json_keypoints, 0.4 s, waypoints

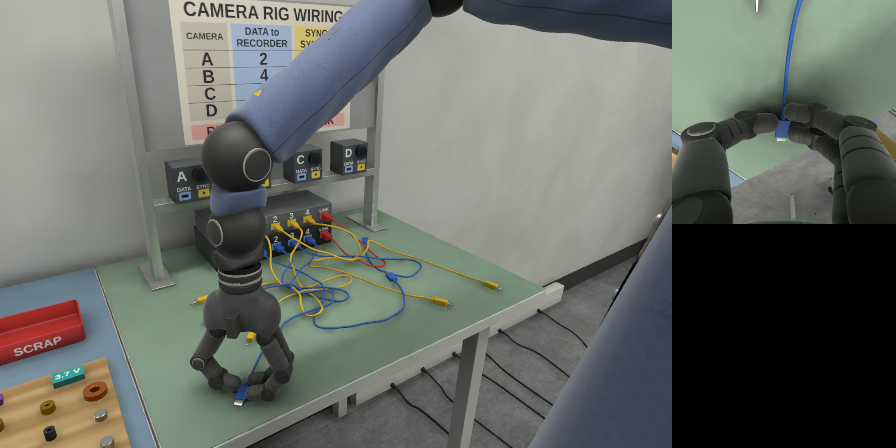R 580 165 804, -6 4 -100, -61 -79 0, 8, tips 0 -18 158, 15 9 159, -15 15 160. Base. Camera 63 336 1296, 78 -50 -38, -53 -85 2
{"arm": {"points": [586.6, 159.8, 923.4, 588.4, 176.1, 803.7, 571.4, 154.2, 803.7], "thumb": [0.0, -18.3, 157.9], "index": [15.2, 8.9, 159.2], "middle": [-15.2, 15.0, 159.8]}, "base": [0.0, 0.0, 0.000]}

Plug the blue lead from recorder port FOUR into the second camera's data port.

{"arm": {"points": [587.6, 159.6, 933.5, 587.0, 172.8, 813.8, 574.7, 157.0, 813.8], "thumb": [0.0, -2.3, 148.9], "index": [15.2, -3.1, 152.2], "middle": [-15.2, 1.9, 153.1]}}
